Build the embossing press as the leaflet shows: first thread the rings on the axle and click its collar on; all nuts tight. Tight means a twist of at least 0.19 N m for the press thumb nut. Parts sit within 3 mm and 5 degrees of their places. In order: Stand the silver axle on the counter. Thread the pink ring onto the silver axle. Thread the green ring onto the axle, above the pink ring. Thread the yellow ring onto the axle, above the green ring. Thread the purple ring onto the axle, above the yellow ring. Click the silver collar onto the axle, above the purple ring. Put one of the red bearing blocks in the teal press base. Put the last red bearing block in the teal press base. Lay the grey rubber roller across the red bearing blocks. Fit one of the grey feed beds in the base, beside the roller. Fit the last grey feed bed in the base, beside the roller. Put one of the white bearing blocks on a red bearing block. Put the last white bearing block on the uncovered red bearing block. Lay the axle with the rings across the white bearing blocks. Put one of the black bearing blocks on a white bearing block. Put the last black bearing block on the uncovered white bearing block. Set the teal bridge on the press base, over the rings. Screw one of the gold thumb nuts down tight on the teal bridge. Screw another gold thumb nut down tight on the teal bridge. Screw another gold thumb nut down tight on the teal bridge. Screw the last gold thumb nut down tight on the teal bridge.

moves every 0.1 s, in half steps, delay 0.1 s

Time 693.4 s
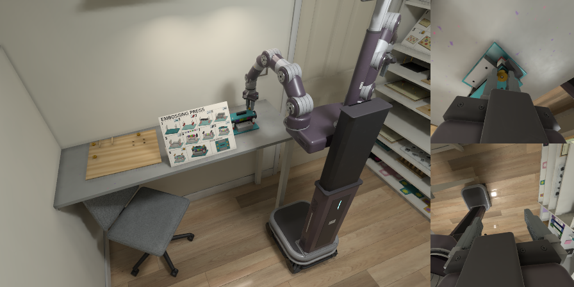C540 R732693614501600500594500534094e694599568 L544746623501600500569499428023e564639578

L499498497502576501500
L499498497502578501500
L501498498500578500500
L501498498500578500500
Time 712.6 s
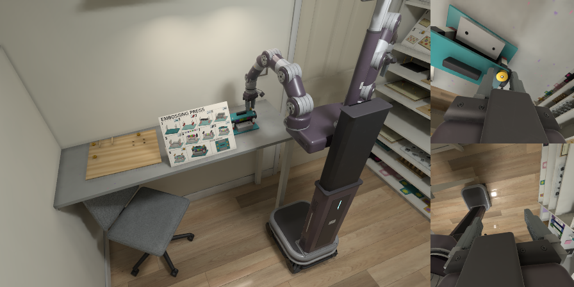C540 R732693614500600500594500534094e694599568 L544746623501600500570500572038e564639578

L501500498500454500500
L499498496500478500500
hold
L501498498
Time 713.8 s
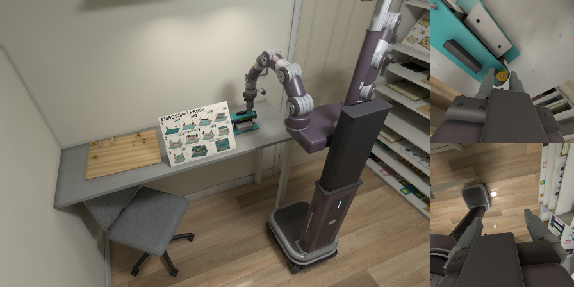C540 R732693614500600500594500534094e694599568 L544746623501600500553500585035e564639579

hold
L501498498500500500497
L499500497
L499500497502500501497
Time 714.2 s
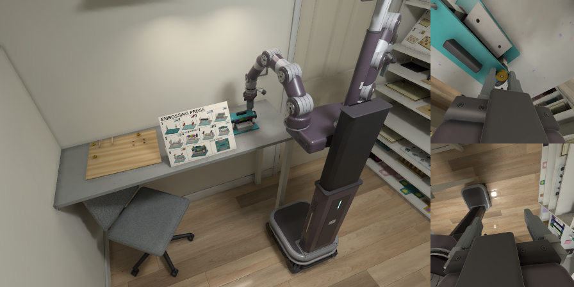C540 R732693614500600500594500534094e694599568 L544746623501600499553500585029e564639579

hold
L501498498500500500497
hold
L501498498500500500497
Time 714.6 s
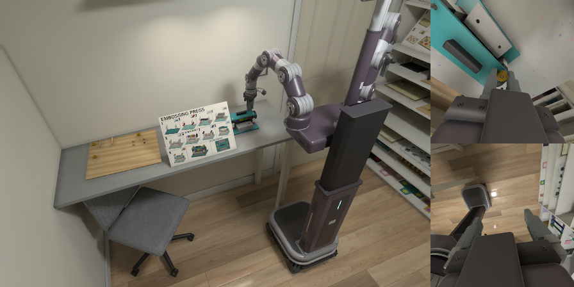C540 R732693614500600500594500534094e694599568 L544746623500600500553500585024e564639579

hold
L499498497500500500497
L499498497500500500497
L501498498500500500497
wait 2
L499498497500500500497
hold
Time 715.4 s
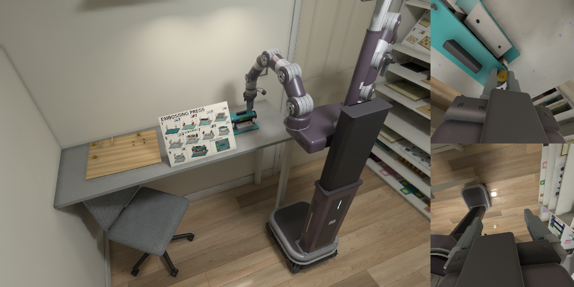C540 R732693614501600500594500534094e694599568 L544746623500600500553500585024e564639579

hold
hold
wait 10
L499498497500506500500
L499498497500520500500
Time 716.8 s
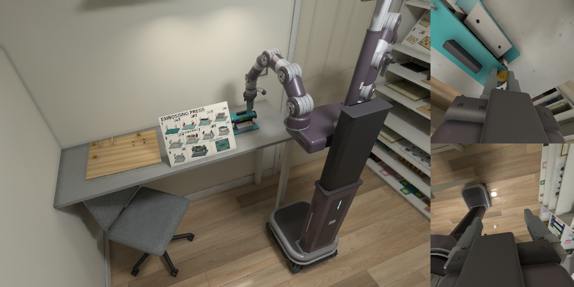C540 R732693614500600500594500534094e694599568 L544746623500600500554500584024e564639579

L501498498500528500500
L501498496500530500497
L501498498502530501497
L499498497500530500500
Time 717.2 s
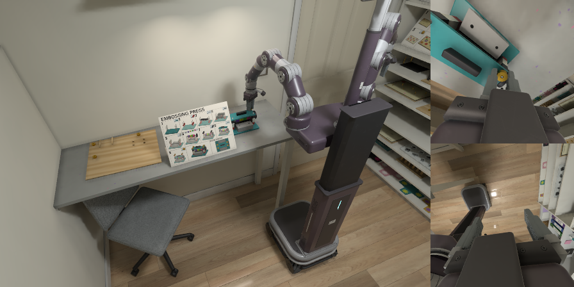C540 R732693614500600500594500534094e694599568 L544746623500600500570500572023e564639579

L499498497500526500500
L501498498500518500500
L501498498500514500500
L501498498501512498500
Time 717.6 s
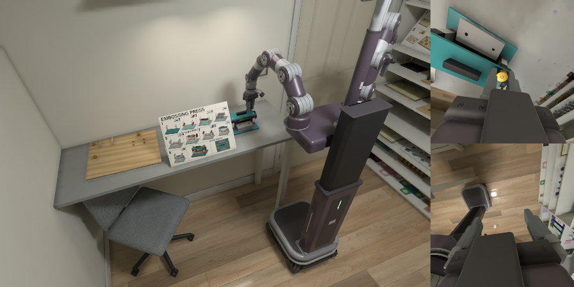C540 R732693614500600500594500534094e694599568 L544746623500600500580500559024e564639579

L501498498501510498500
L501498498500510500500
L499498497502512501500
L501498498502512501500
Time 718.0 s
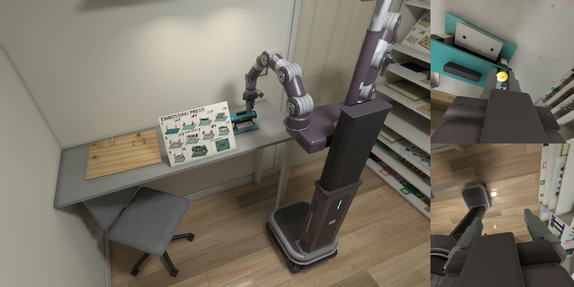C540 R732693614500600500594500534094e694599568 L544746623501600500585500553024e564639578

L501498498500510500500
L501498498500516500500
L499498497500524500500
L499498497500530500500
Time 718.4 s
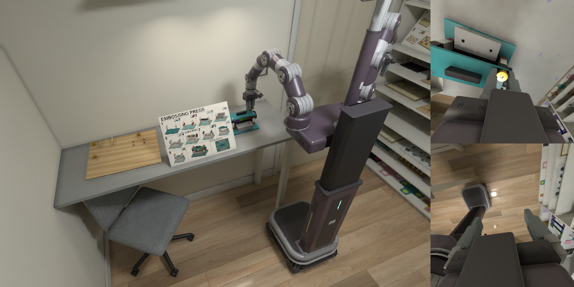C540 R732693614500600500594500534094e694599568 L544746623500600500590500543024e564639579

L499498497500530500500
L499498497500530500500
L501498496500530500500
L501498496500530500500
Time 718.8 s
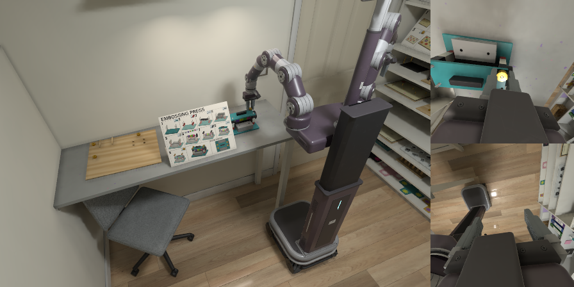C540 R732693614500600500594500534094e694599568 L544746623500600500598500522024e564639579

L499498497501530498500
L499498497501530498500
L500498500502524501497
hold
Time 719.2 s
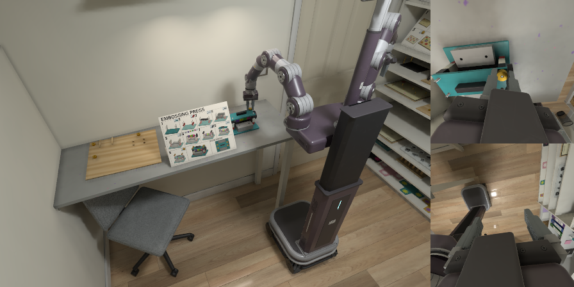C540 R732693613500600500594500534094e694599568 L544746623501600500600499500024e564639578

hold
hold
hold
L499498497500518500500
L499498497500548500500
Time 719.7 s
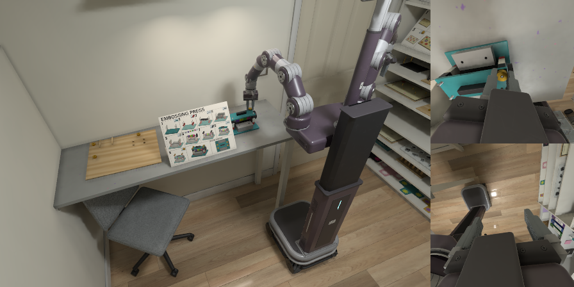C540 R732693613500600500594500534094e694599568 L544746623501600500600499495023e564639578

L499500497500566500500
L499500497500572500506
L499498497502574501500
L499498497503574499500
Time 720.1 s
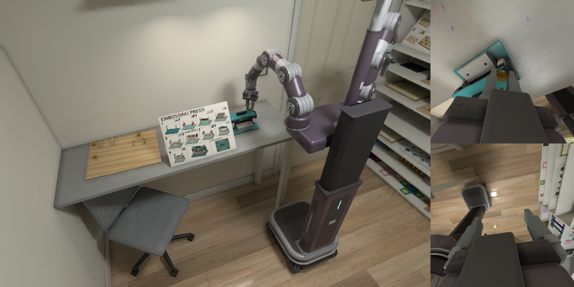C540 R732693614500600500594500534094e694599568 L544746623501600500586499448024e564639578

L499498497501572498500
L499498497500572500500
L501500498500574500500
L501500498500574500500
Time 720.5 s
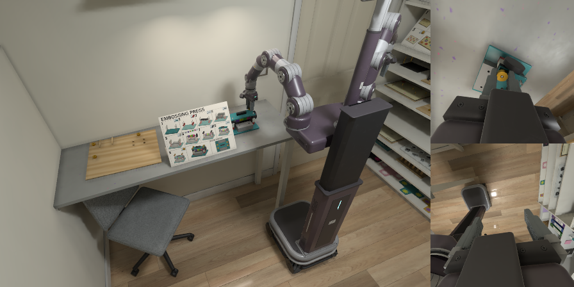C540 R732693614500600500594500534094e694599568 L544746623501600500545499411025e563639579

L499500496502574501500
L499498497502572501500
L501498496500572500506
L501498496500574500500
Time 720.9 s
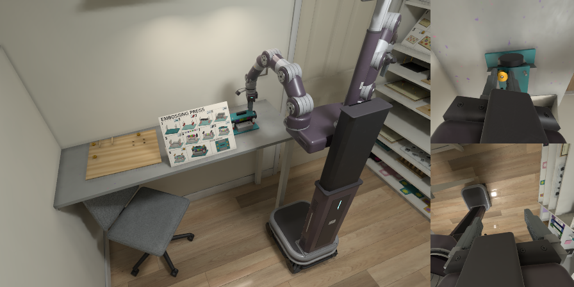C540 R732693614500600500594500534094e694599568 L544746623501600500491500400024e564639578

L501498498501574498506
L501498498501556498500
L499498497500526500500
hold
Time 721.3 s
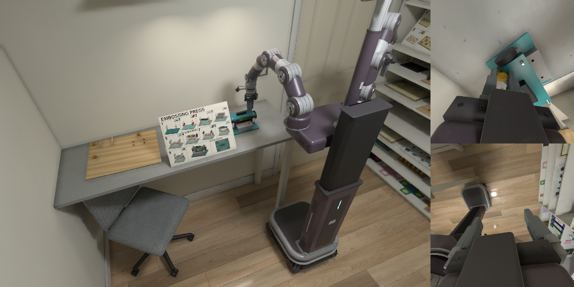C540 R732693613500600500594500534094e694599568 L544746623501600500448500415024e564639579

L499498497500502500500
hold
hold
hold
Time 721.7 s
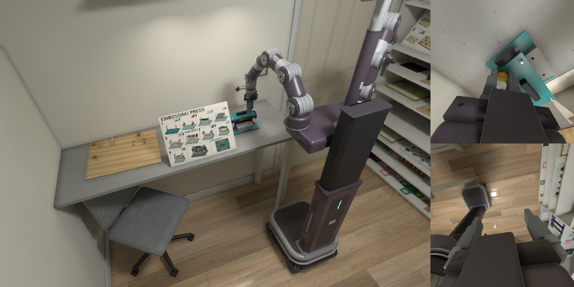C540 R732693614500600500594500534094e694599568 L544746623501600499447500415024e564639579

L499498497500500500514
hold
hold
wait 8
L501498498500486500500
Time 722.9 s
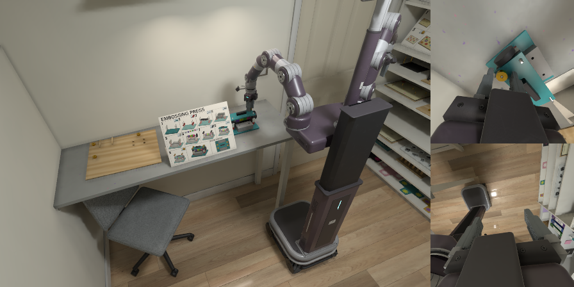C540 R732693614500600500594500534094e694599568 L544746623501600499447500415038e564639579

L501498498500462500500
L501498498500444500500
L499500496500440500500
L499500496500440500500
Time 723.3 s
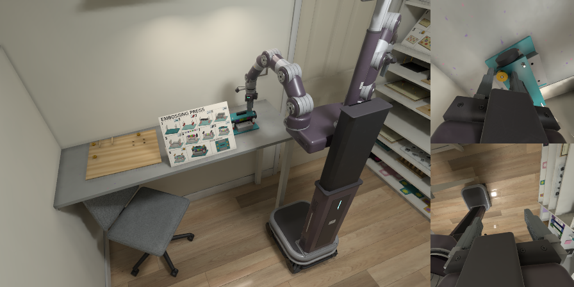C540 R732693614500600500594500534094e694599568 L544746623501600499475500403038e563639579

L499498497500440500500
L501498498500440500500
L501498498500440500500
L501498498500440500500
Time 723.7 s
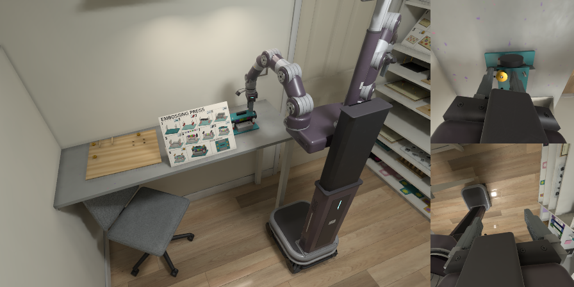C540 R732693614500600500594500534094e694599568 L544746623501600500521500402038e564639578

L499498497500440500500
L499498497498440499500
L499498497498440499500
L499498497500440500500
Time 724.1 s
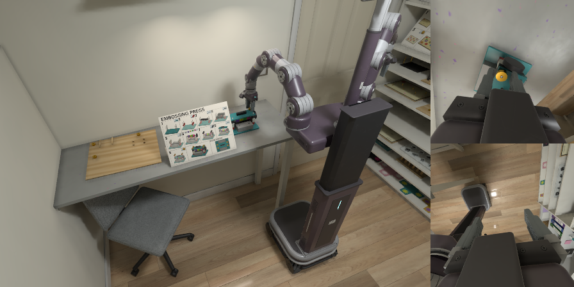C540 R732693614500600500594500534094e694599568 L544746623502600500563499422038e563639578

L501498498500440500500
L501498498500440500500
L499500497499440502500
L499500497500440500500
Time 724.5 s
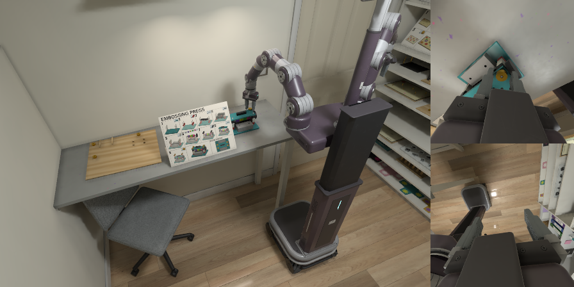C540 R732693614500600500594500534094e694599568 L544746623501600500591499459038e564639578

L501498498500440500500
L499498497500440500500
L499498497500440500500
L501498498500440500500
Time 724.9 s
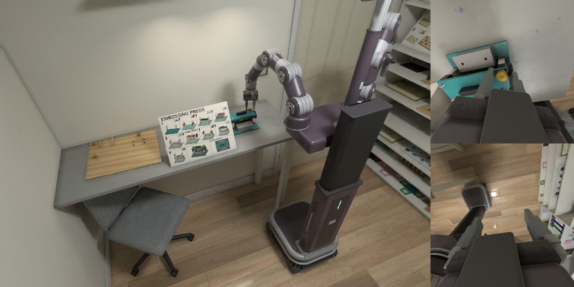C540 R732693614500600500594500534094e694599568 L544746623501600501600499504038e564639578

L501498498500440500500
L499498497500442500500
L499500496500442500500
L499500496500440500500
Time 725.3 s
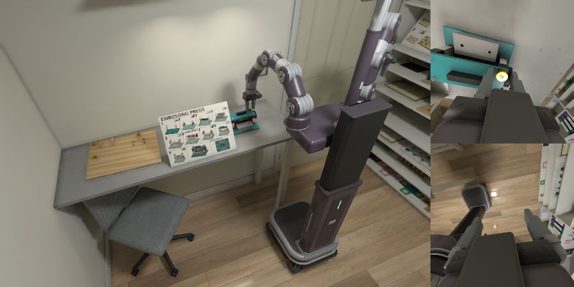C540 R732693614500600500594500534094e694599568 L544746623500600500588500548038e564639578

L501498498500440500500
L500498500500440500500
L501498498500454500500
L499498497500478500500
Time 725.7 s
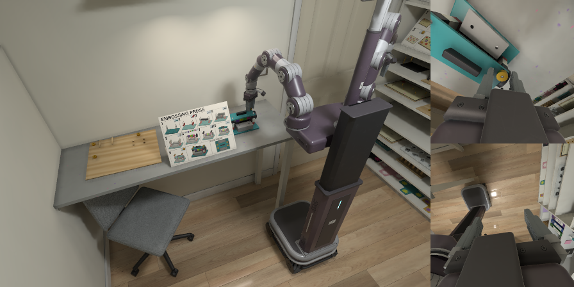C540 R732693614500600500594500534094e694599568 L544746623500600500558500582038e564639578

L499498497
hold
hold
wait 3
L501498498501500498497
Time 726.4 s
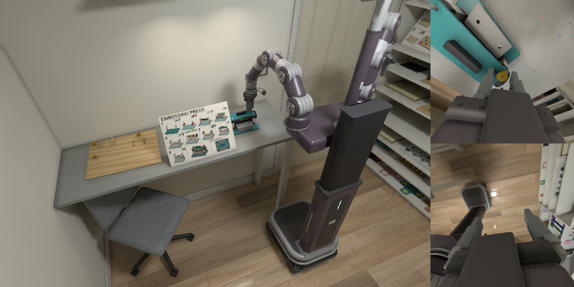C540 R732693614500600500594500534094e694599568 L544746623500600500553500585038e564639578

hold
L499498497500500500497
hold
L501498498500500500497
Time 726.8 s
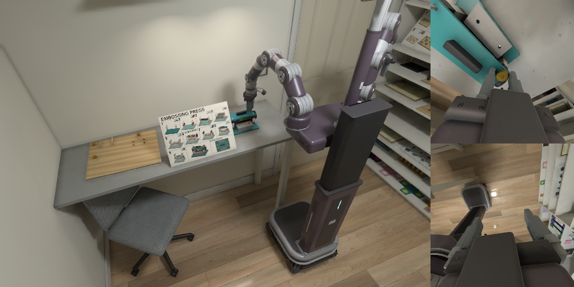C540 R732693614500600500594500534094e694599568 L544746623500600500553500585032e564639578

hold
L499500497500500500497
hold
L499498497500500500497
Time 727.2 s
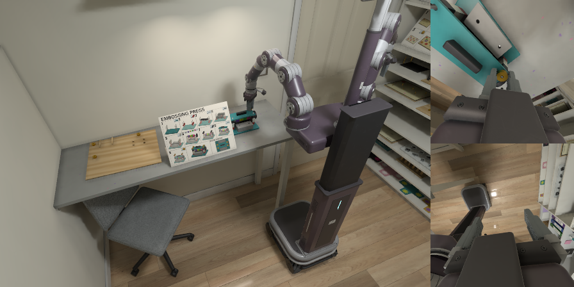C540 R732693614500600500594500534094e694599568 L544746623500600500553500585026e564639579

hold
L501498496502500501497
hold
L501498496500500500497
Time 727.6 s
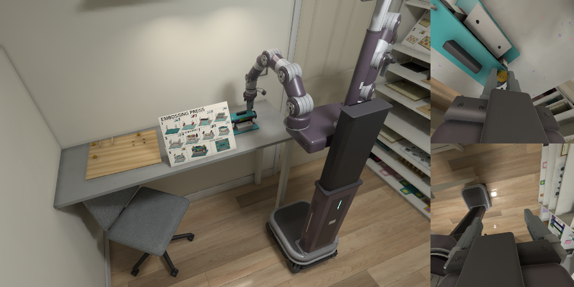C540 R732693614501600500594500534094e694599568 L544746623500600500553500585024e564639578

L499498496500500500497
L499498496500500500497
hold
L501498498500500500497
hold
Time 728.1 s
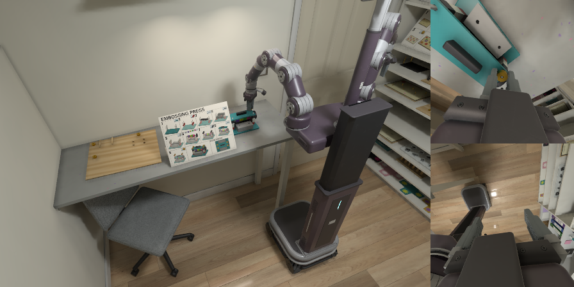C540 R732693614500600500594500534094e694599568 L544746623500600500553500584024e564639578

hold
hold
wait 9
L499498497500518500500
L501498498500550500500
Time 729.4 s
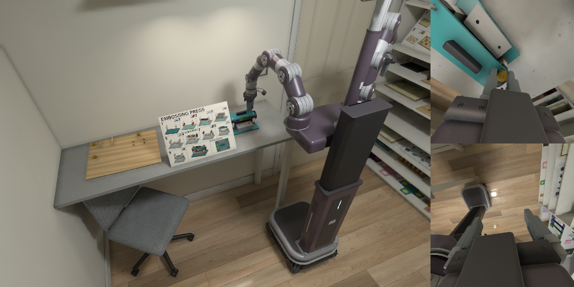C540 R732693614500600500594500534094e694599568 L544746623500600500555500583024e564639578

L501498496500570500500
L501498498501576498497
L501498498501578498500
L501498498500580500506
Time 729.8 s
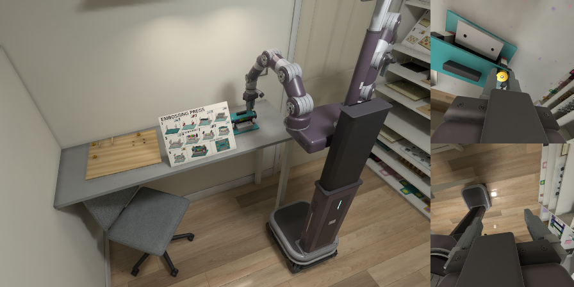C540 R732693613500600500594500534094e694599568 L544746623501600500589499545025e564639578

L501498498500568500500
L501498498500544500500
L501498498502530501500
L501498498503526499506
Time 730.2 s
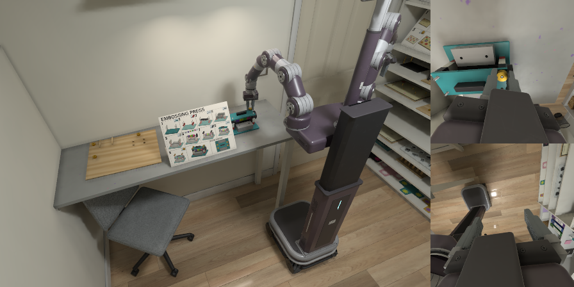C540 R732693614501600500594500534094e694599568 L544746623500600500600500503023e564639578

L501498498501526498500
L501498498500526500506
L501498498500528500500
L501498498500528500500
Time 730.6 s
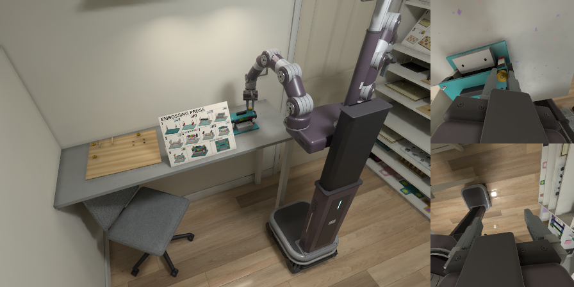C540 R732693614501600500594500534094e694599568 L544746623501600500599499484024e564639578

L501498496500526500506
L501498496500526500500
L501498498500526500500
L501498498500528500500
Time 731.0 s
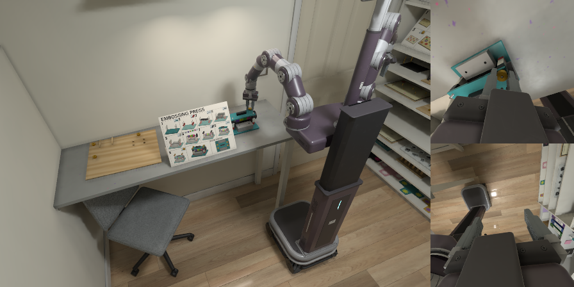C540 R732693614501600500594500534094e694599568 L544746623501600500593499464025e564639578

L501498498500528500500
L499498497501526498500
L499498497501524498500
L499498497502526501500
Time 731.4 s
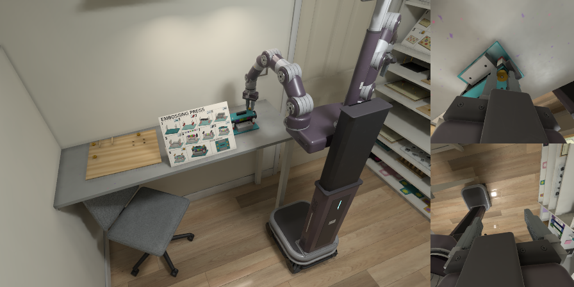C540 R732693614500600500594500534094e694599568 L544746623502600500584498446024e563639578

L501498498502526501500
L501498498500526500500
L499498497500538500500
L499500497500558500500
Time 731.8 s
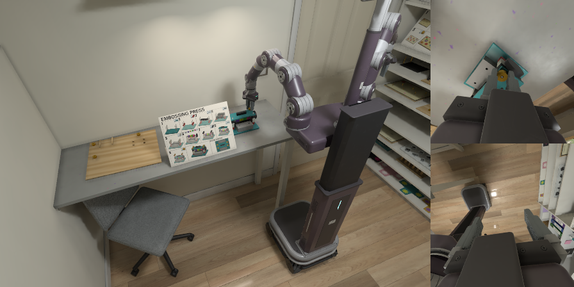C540 R732693614500600500594500534094e694599568 L544746623501600500571499429023e563639578

L499500497500572500500
L501498498502566501500
L501498498502546501506
L499498497500532500500
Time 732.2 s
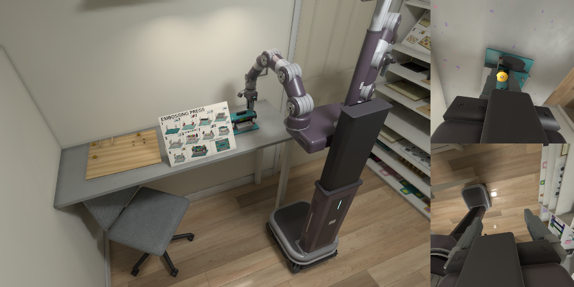C540 R732693614500600500594500534094e694599568 L544746623501600500531500405025e564639578

L499498497500528500500
L501498498500526500500
L501498498501524498500
L499498497501524498506
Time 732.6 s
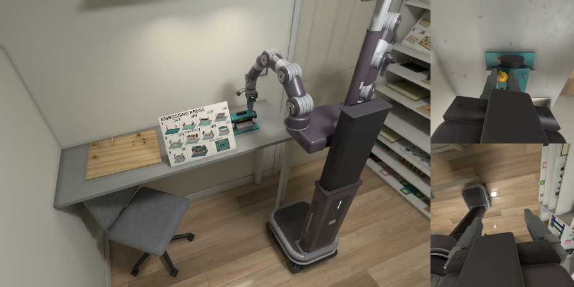C540 R732693614500600500594500534094e694599568 L544746623501600499510499400023e563639579

L499498497500526500500
L499498497500526500500
L501498498502538501500
L501500498502560501500
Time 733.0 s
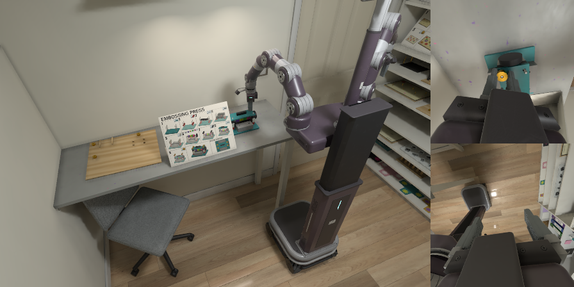C540 R732693614500600500594500534094e694599568 L544746623502600499490499401024e563639578

L501500498500576500506
L499498497500562500506
L499498497500528500500
hold
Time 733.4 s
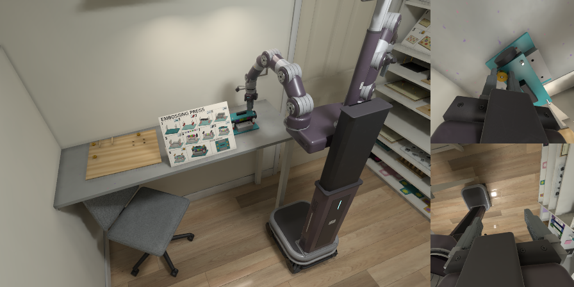C540 R732693614500600500594500534094e694599568 L544746623501600499447500415024e564639579

hold
hold
hold
L499498497500500500514
hold
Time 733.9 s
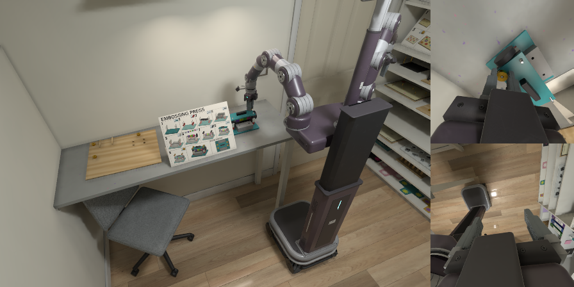C540 R732693614500600500594500534094e694599568 L544746623501600499447500415037e564639579

hold
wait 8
L501498498500486500500
L501498498500462500500
L501498496500444500500
